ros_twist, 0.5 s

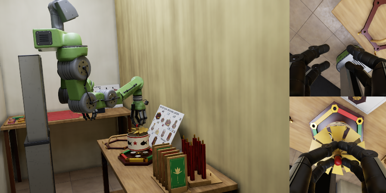R 468 134 220, 0 0 -100, 50 -87 0, 0, tips 18 -5 146, 18 6 146, -18 14 146, -18 -13 146. L 223 592 200, -1 0 -100, 71 -71 0, 30, tips 18 23 147, 18 -23 147, -18 -23 147, -18 23 147. Base. Camera -19 -1558 642, 30 94 -14, 95 -31 -6

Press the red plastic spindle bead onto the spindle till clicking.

right_twist: {linear: {x: -0.004, y: -0.002, z: -0.015}, angular: {x: 0.00, y: 0.00, z: 0.00}}
right_gripper: {position: 0.000}
right_thumb: {thumb_x: 0.000, thumb_y: 0.000, thumb_z: 0.000}
right_index: {index_x: 0.000, index_y: 0.000, index_z: 0.000}
right_middle: {middle_x: 0.000, middle_y: 0.000, middle_z: 0.000}
right_ring: {ring_x: 0.000, ring_y: 0.000, ring_z: 0.000}
left_twist: {linear: {x: 0.000, y: 0.000, z: 0.000}, angular: {x: 0.00, y: 0.00, z: 0.00}}
left_gripper: {position: 0.030}
left_thumb: {thumb_x: 0.000, thumb_y: 0.000, thumb_z: 0.000}
left_index: {index_x: 0.000, index_y: 0.000, index_z: 0.000}
left_middle: {middle_x: 0.000, middle_y: 0.000, middle_z: 0.000}
left_ring: {ring_x: 0.000, ring_y: 0.000, ring_z: 0.000}
cmd_vel: {linear: {x: 0.000, y: 0.000}, angular: {z: 0.000}}
